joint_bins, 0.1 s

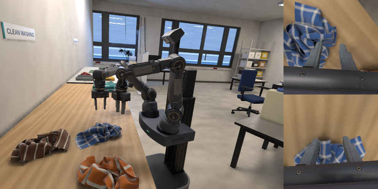R joints -4 45 38 72 -37 81 -42, 519 -18 912, 0 12 -99, -100 5 1, 46. L joints -39 18 -29 92 -12 77 41, 438 179 959, 0 0 -100, -45 89 0, 33. Torso joints 378. Base. Camera 692 1012 1318, -40 -87 -28, -91 40 7

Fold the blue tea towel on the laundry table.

117 140 122 116 123 132 136 106 127 124 130 135 126 124 121 77 128 128 128 128
